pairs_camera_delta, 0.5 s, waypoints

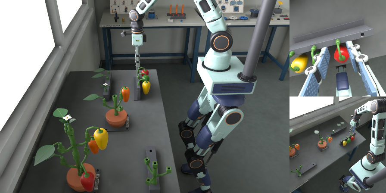R -43 -212 1431, 0 82 57, -5 -57 82, 40. Base. Camera 821, 0 -82 -58

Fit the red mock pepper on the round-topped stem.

position x=+1 y=+46 z=+32 rotation rx=+0.3 ry=-1.5 rz=+2.1 | base forward=+0 left=+0 turn_left=+0.0
